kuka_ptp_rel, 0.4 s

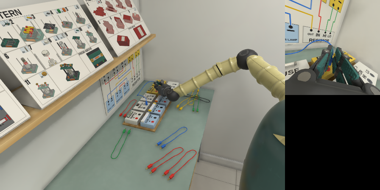R joints 100 37 50 88 0 61 124, 1035 -302 924, 96 -25 -12, -25 -97 0, 11. Torso joints 604. Base. Camera 14 616 1647, 69 -52 -51, -63 -77 -6

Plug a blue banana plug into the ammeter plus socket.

PTP_REL {A1 -0.07, A2 -0.02, A3 -0.02, A4 0.02, A5 -0.06, A6 0.07, A7 0.06}
GRIP(0.3)
